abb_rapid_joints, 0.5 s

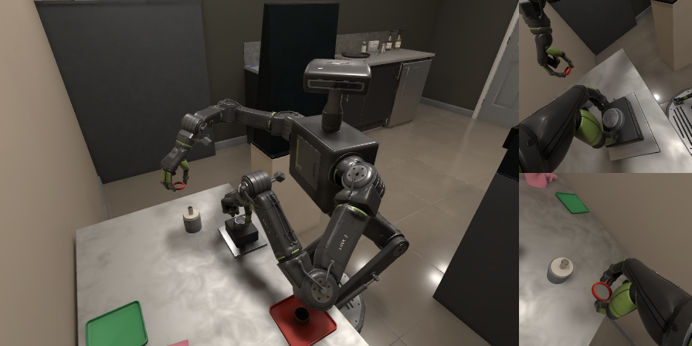R joints 95 49 -83 103 -102 67 -150, 530 -162 948, -1 0 -100, 89 46 -1, 35, tips 15 22 124, 24 71 125, 6 72 125, -10 41 64, -21 40 58. L joints 53 32 -38 127 77 -93 4, 361 57 916, 0 -1 -100, -31 95 -1, 50, tips 16 -14 124, 24 -80 125, 6 -80 125, -10 -41 63, -22 -40 58. Torso joints 317. Base. Camera 542 741 1523, -29 -80 -53, -94 34 -1
T_ROB_R: MoveAbsJ [95.0,49.2,-83.4,103.5,-102.0,66.9,-150.1], vmax, fine, tool0;
T_ROB_R: g_MoveTo 35.0;
T_ROB_R: Set_thumb [15.2,21.6,124.1];
T_ROB_R: Set_index [23.8,71.0,125.2];
T_ROB_R: Set_middle [6.1,72.2,125.2];
T_ROB_R: Set_ring [-9.7,40.7,64.4];
T_ROB_R: Set_little [-20.9,39.5,58.3];
T_ROB_L: MoveAbsJ [53.4,32.3,-38.2,127.0,76.7,-92.8,3.8], vmax, fine, tool0;
T_ROB_L: g_MoveTo 50.3;
T_ROB_L: Set_thumb [15.5,-14.3,124.3];
T_ROB_L: Set_index [23.7,-79.8,125.0];
T_ROB_L: Set_middle [5.9,-79.5,125.3];
T_ROB_L: Set_ring [-10.2,-41.2,62.9];
T_ROB_L: Set_little [-22.1,-40.0,58.1];
Set_torso [316.5];
Set_base [0.0,0.0,0.0];

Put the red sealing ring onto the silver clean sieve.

T_ROB_R: MoveAbsJ [95.5,45.6,-83.3,110.9,-103.5,68.2,-143.7], vmax, fine, tool0;
T_ROB_R: g_MoveTo 32.7;
T_ROB_R: Set_thumb [15.1,23.6,123.8];
T_ROB_R: Set_index [23.5,69.6,125.0];
T_ROB_R: Set_middle [6.6,71.2,124.9];
T_ROB_R: Set_ring [-9.8,40.7,63.9];
T_ROB_R: Set_little [-20.5,39.6,58.4];
T_ROB_L: MoveAbsJ [65.2,36.2,-33.1,123.1,87.7,-97.8,8.5], vmax, fine, tool0;
T_ROB_L: g_MoveTo 50.8;
T_ROB_L: Set_thumb [15.6,-14.2,124.3];
T_ROB_L: Set_middle [5.8,-79.4,125.3];
T_ROB_L: Set_ring [-10.2,-40.1,65.6];
T_ROB_L: Set_little [-21.7,-39.8,58.7];
Set_base [0.0,-0.1,0.0];
